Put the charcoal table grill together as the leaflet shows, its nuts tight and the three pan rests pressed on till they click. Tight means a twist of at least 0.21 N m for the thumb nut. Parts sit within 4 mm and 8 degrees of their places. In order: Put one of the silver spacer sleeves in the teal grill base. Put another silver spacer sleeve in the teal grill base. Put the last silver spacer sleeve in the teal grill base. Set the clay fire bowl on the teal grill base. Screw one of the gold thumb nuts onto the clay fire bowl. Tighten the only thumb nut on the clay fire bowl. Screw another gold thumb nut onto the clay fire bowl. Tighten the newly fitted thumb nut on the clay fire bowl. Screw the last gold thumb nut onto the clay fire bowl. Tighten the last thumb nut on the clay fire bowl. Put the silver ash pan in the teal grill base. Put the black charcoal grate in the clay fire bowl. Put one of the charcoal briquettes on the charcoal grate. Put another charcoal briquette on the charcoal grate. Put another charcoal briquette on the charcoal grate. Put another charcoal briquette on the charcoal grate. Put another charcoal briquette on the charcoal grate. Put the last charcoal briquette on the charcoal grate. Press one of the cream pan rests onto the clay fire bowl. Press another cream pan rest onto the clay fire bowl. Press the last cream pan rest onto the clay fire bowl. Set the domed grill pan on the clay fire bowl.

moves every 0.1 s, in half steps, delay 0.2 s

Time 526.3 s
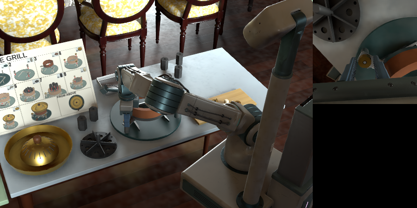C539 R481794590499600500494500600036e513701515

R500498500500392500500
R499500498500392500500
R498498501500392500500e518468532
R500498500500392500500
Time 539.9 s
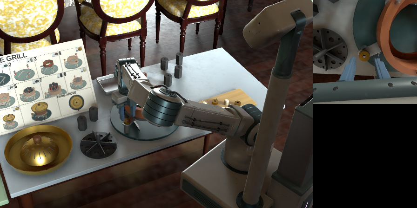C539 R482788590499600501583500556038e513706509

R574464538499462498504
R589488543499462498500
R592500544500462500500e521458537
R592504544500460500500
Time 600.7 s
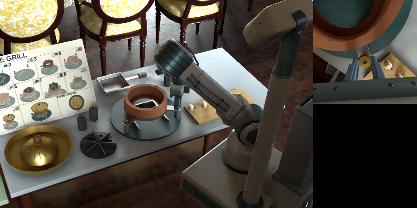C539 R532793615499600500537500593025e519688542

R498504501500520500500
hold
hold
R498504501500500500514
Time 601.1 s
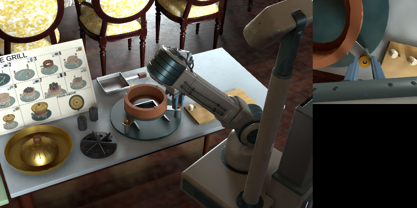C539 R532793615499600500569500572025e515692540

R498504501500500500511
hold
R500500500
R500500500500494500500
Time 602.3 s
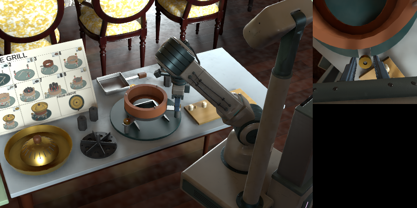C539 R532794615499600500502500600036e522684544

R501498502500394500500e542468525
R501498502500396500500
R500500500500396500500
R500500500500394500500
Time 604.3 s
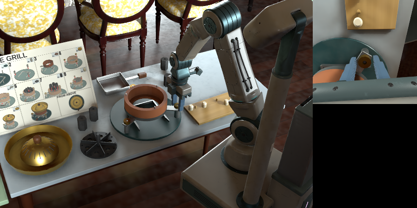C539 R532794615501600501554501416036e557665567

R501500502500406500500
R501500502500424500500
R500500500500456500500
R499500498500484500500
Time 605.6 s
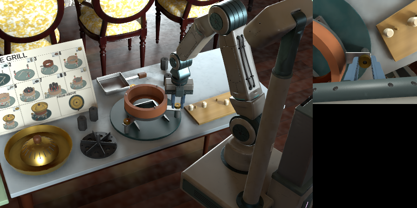C539 R532794615500600501600500502025e562665571

R499498503500584500500
R499498503500598500500e480502484
R499498503500604500500
R499498503500606500500
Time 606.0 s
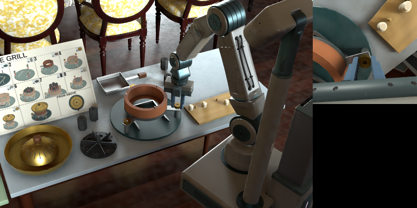C539 R532794615500600501594500465025e560665570

R500498500500608500500
R500498500500608500500e476504480
R500498500500606500500
R500498500500606500500
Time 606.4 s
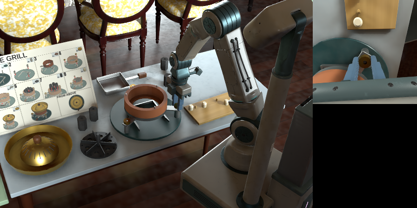C539 R532794615501600501544500410025e556666566

R500500500500606500500
R500500500500606500500
R501500497500606500500e472508478
R501500497500606500500
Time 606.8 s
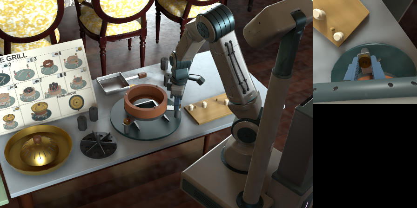C539 R532794615501600500470500405025e551667563

R501500497500604500500
R501500497500604500500e468514475
R501500497500606500500
R499500498500606500500
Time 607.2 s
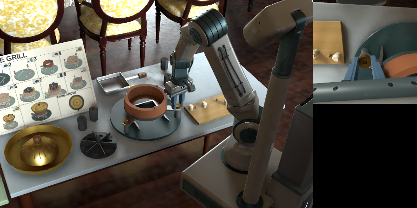C539 R532794615501600499412500452025e545669559

R499500498500606500500
R499500498500606500500e459524472
R499500498500606500500
R499500498500604500500
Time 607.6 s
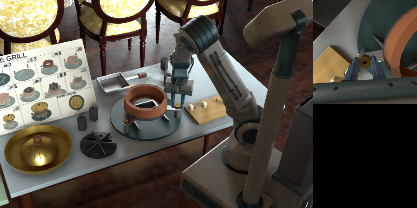C539 R532794615500600499404500526025e538672554

R499500498500604500500e456532471
R499500498500606500500
R499500498500606500500
R497500499500606500500
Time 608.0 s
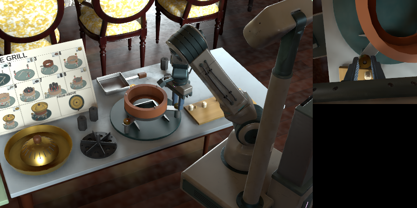C539 R532794615499600499448500585025e529678548

R497500499500606500500e456544476
R497500499500604500500
R498500501500592500500
R498500501500576500500
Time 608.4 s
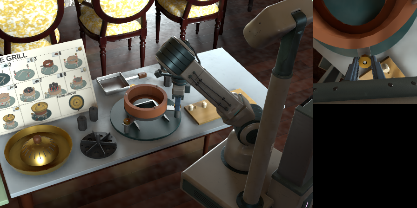C539 R532794615499600500522500598025e520686543

R498500501500546500500
hold
hold
hold
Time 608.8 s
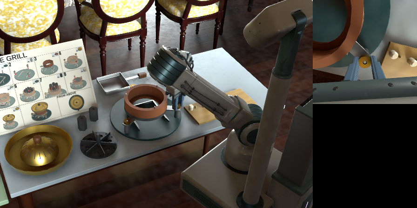C539 R532794615499600500569500572025e515692540

R498500501500500500514
R498500501500500500511
hold
R502500499500498500500
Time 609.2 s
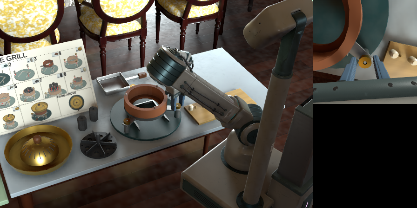C539 R532794615499600501570500571039e515693540

R502500499500482500500e503496501
R500500500500456500500
R501500502500428500500
R501500502500408500500
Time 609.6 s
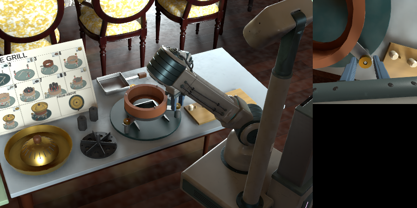C539 R532794615499600501564500577036e515692540

R500500500500398500500e536462520
R500498500500394500500
R500498500500394500500
R500500500500394500500e539464525
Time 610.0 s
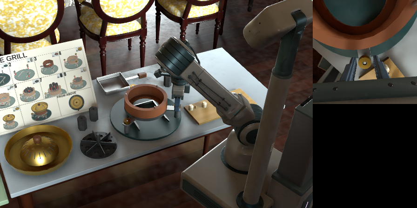C539 R532794615499600500503500600036e521685543

R500500500500394500500
R499500498500394500500
R502500499500396500500
R502500499500396500500e538478523
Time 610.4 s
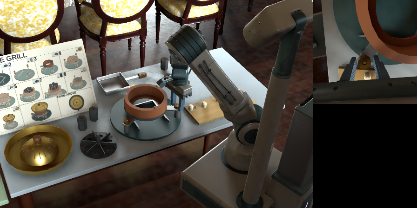C539 R531794615499600499432500573036e530678549

R500500500500394500500
R500500500500394500500
R500498500500394500500
R500500500500394500500
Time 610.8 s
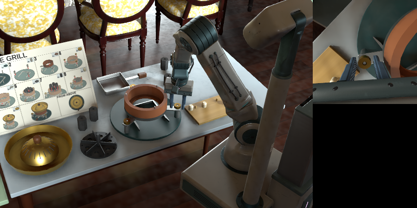C539 R532794614500600499400500506036e538672554

R500500500500396500500e527488521
R501500502500396500500
R500498500502394499500
R500498500502394499500
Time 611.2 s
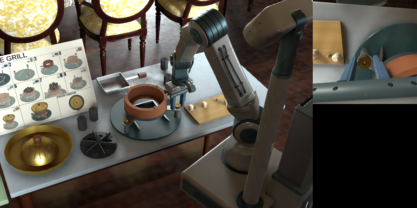C539 R532794615500600499423500436036e546669559

R502500499500394500500
R500500500500396500500
R500500500500396500500e517496515
R500500500500394500500
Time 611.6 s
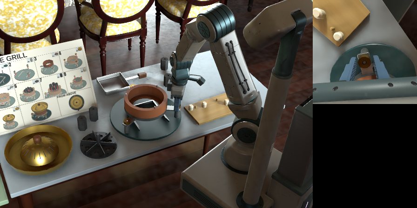C539 R532794615501600500490501401036e552667563

R500500500500394500500
R501498502500396500500
R500498500500396500500
R498500501500394500500
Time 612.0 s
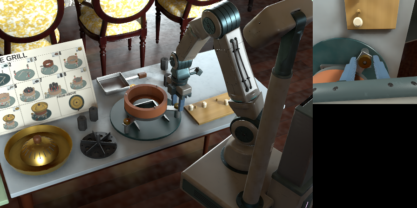C539 R532794615500600501561500421036e556666567

R499500503500400500500
R501500502500414500500
R502500499500440500500e507500503
R500500500500470500500
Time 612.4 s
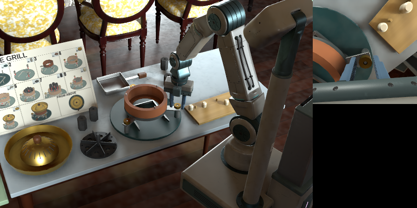C539 R532794615500600501598500482036e560665570

R499500498
R500500500
hold
R500500500500502500464
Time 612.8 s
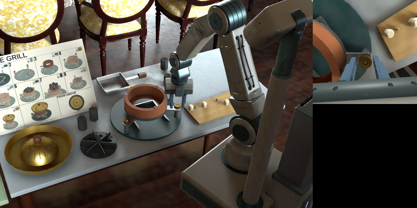C539 R532794615500600501600500502036e561665571

hold
hold
hold
R500500500500516500500
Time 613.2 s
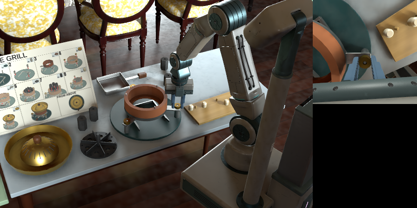C539 R532794615500600501600500501025e561665571

R500500500500544500500
R500500500500572500500
R499500498500592500500
R499500498500602500500
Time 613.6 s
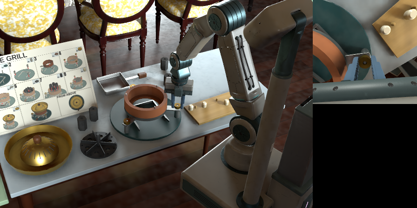C539 R532794615500600501598500481025e561665570

R500500500500604500500
R500502500500606500500e474504481
R500502500500606500500
R500502500500606500500
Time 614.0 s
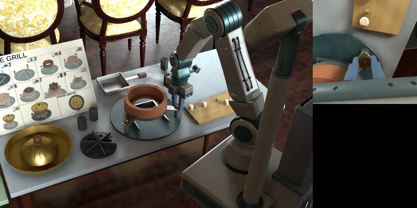C539 R532794615500600501561500420025e558666568

R500502500500606500500
R500502500500606500500
R498502501500606500500
R498502501500606500500e467510478
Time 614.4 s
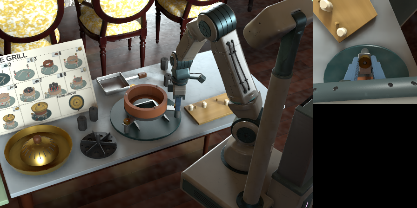C539 R532794615501600500498500400025e553667564

R498502501500604500500
R500502500500604500500
R500500500500606500500
R500500500500606500500e462516474
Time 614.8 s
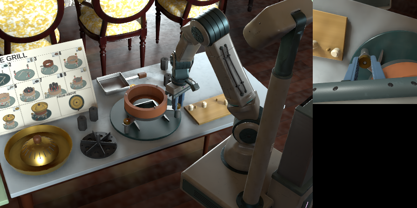C539 R532794615501600499423500436025e547668560

R500500500500606500500
R500500500500606500500
R500500500500606500500
R500500500500606500500e458526475
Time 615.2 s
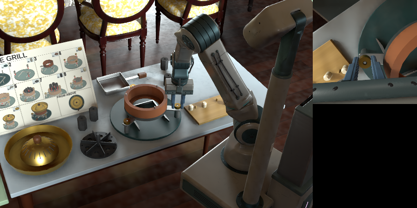C539 R532794614500600499400500498025e540671555

R500500500500606500500
R500500500500604500500
R500500500500604500500e455536474
R500500500500606500500
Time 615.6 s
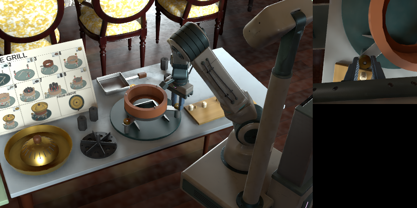C539 R532794615499600499433500574025e532676550

R502502499500606500500
R502502499500606500500
R502502499500606500500e457546477
R502502499500598500500
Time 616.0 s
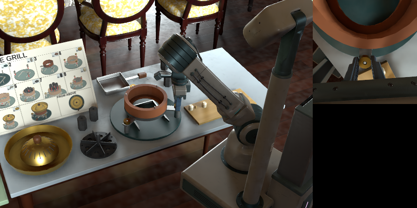C539 R532794615499600500503500600025e523683545

R502502499500586500500
R502502499500562500500
R502502499500530500500
hold
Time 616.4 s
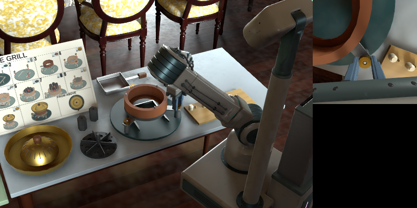C539 R532794615499600501564500577025e516691540

hold
R502502499500500500515
R502502499500500500511
hold
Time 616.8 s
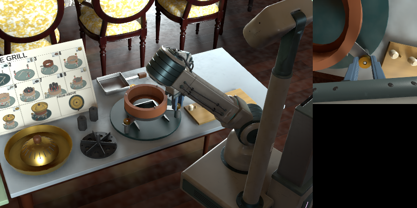C539 R532794615499600501570500572028e514693540

hold
R500500500500494500500
R500500500500470500500
R500498500500440500500e517480508
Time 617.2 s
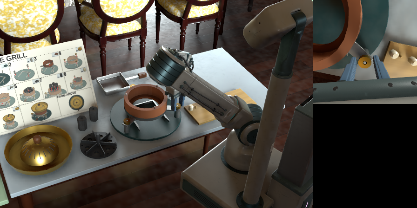C539 R532794615499600501570500572036e514693540

R500498500500416500500
R500500500500402500500
R500500500500396500500
R500498500500394500500e537462521
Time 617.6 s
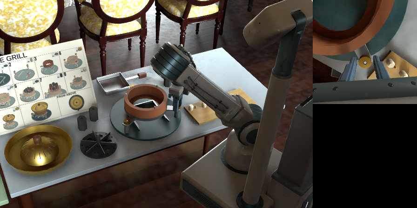C539 R532794615499600500530500595036e518689542

R500498500500394500500
R500500500500394500500
R500500500500394500500
R500500500500394500500
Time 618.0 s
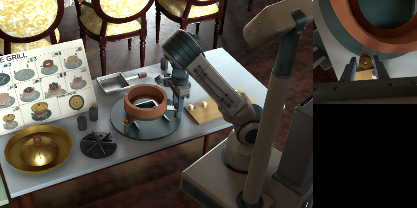C539 R532794614499600499456500590036e526681546

R498500501500396500500e538476523
R498500501500396500500
R500500500500394500500
R501500502500394500500
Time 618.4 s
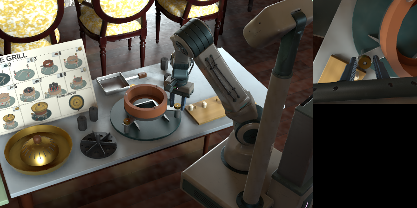C539 R532794614500600499406500535036e535674552

R501500502500394500500e531484523
R500498500500396500500
R500498500500396500500
R500500500500394500500
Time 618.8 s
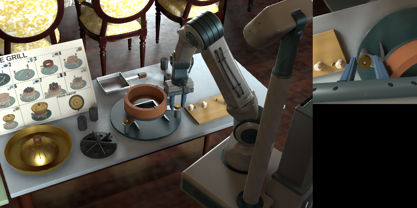C539 R532794615501600499409500460036e543670558

R500500500500394500500
R500500500500394500500
R500500500500396500500e521494515
R500500500500396500500
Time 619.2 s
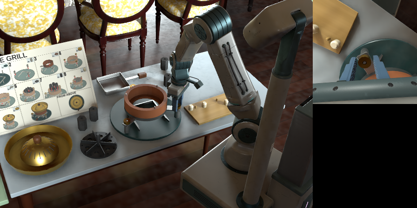C539 R532794615501600500462500408036e549668562

R499500498500394500500
R502498499500394500500
R503498501500394500500
R500500500500396500500
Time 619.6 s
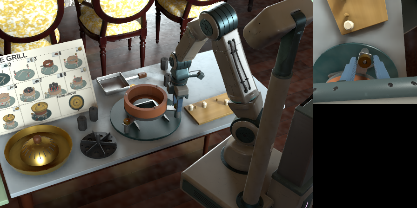C539 R532794615501600500527500404036e554666566

R498500501500396500500e515498512
R500500500500396500500
R500500500501406502500
R502500499501424502500
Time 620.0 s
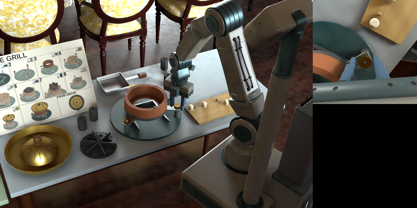C539 R532794615501600501590500457036e559666569

R502500499500456500500
hold
R500500500500498500500
hold
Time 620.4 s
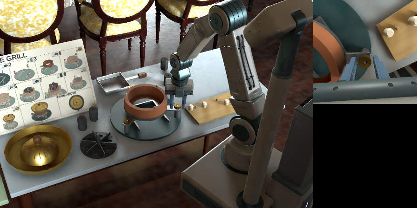C539 R532794615500600501600500501036e562665571

R500500500500500500464
hold
hold
hold
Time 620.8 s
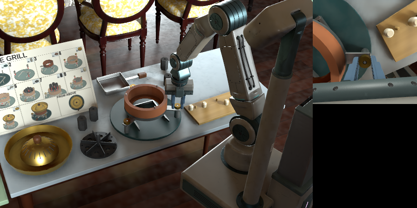C539 R532794615500600502600500502025e562665571

R500500500500506500500
R500500500500530500500
R500500500500558500500
R500500500500584500500
R500500500498598501500e477502486
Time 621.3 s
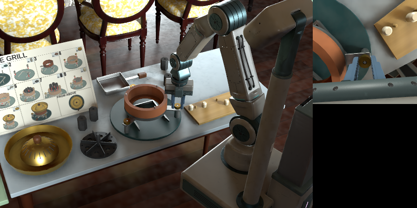C539 R532794615500600502599501488025e561665571

R500500500498604501500
R502500499500606500500
R502500499500606500500
R502502499500606500500
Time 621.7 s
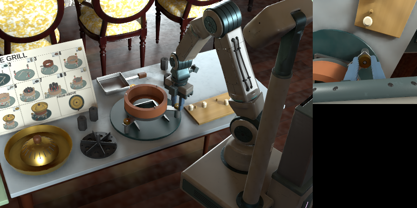C539 R532794615500600501568501426025e557666568

R502502499500606500500
R502500499500606500500e473508479
R502500499500606500500
R502502499500606500500
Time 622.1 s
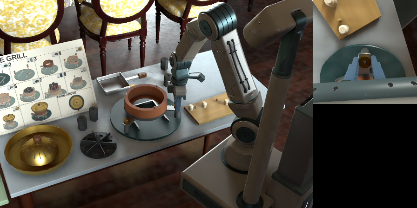C539 R532794615501600501498501400025e553666565

R502502499500604500500
R502502499500604500500e470512479
R502502499500606500500
R501502497500606500500
